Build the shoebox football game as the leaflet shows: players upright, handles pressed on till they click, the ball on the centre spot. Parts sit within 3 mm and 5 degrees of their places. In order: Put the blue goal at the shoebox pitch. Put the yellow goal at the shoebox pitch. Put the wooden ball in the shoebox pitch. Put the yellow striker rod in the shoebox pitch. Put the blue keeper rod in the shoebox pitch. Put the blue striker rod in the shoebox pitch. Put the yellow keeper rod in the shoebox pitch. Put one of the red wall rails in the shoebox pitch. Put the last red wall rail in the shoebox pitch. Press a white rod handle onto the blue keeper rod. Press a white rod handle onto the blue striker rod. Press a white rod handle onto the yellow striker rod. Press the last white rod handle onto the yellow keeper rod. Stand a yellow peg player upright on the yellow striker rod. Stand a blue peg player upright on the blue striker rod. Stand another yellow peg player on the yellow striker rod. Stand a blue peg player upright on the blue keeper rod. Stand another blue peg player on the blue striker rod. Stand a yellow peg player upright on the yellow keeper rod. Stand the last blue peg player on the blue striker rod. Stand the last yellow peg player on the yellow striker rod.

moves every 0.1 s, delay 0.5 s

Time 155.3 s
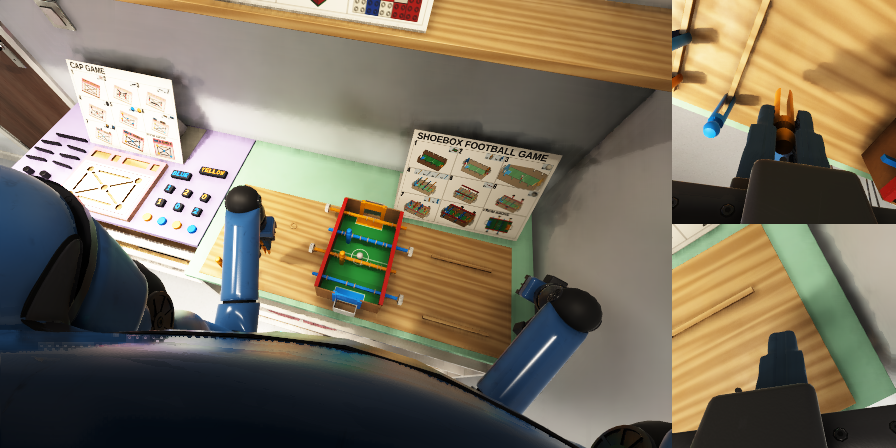C561 R620686305528587541583499444000e549653225 L450701341499600500600501505017e451653262

L562492493500467499500
L562497494500466499500
L557506495500469499500
L548514495500474499500
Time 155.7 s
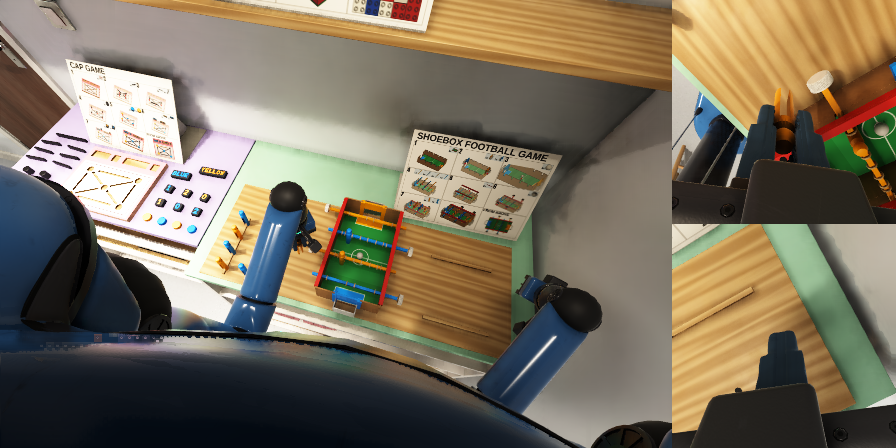C561 R620686305528587541583499444000e549653225 L476694338499600500585501552017e452653263

L532518496500483498500
L517517499500491499500
L506511500500496499500
hold
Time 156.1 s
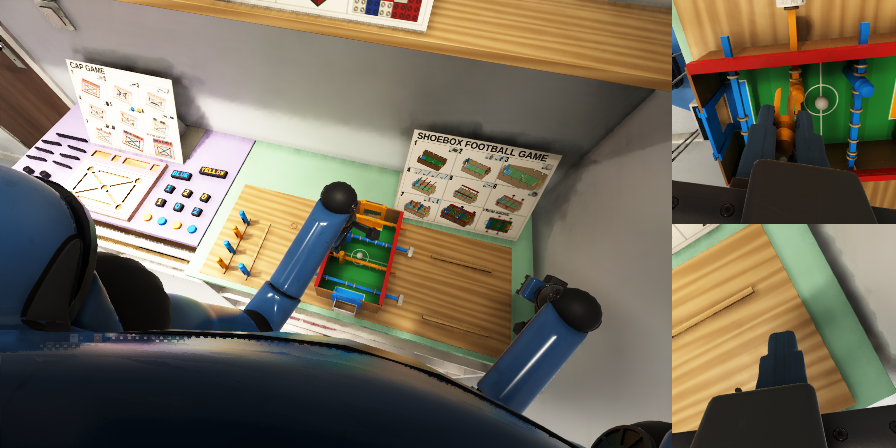C561 R620686305528587541583499444000e549653225 L503691335499600500549501587017e458653271

hold
hold
L501503500
L501507500500501500500
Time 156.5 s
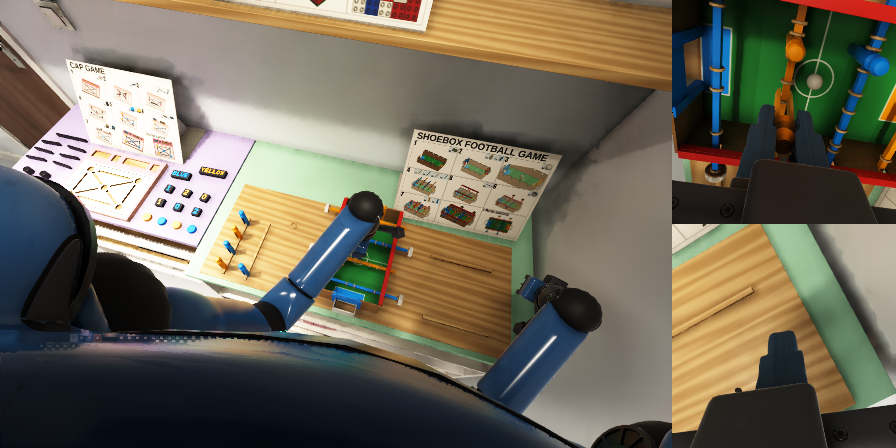C561 R620686305528587541583499444000e549653225 L515698334499600499529501596017e463651275

L501509501
L500508500
L500504500
hold
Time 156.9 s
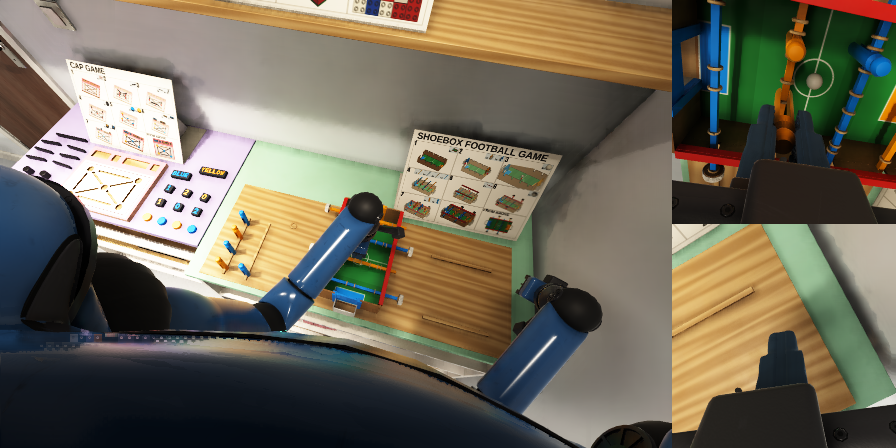C561 R620686305528587541583499444000e549653225 L515699334500600500529500596017e463652275

L500500500
hold
L500501500
L500504500
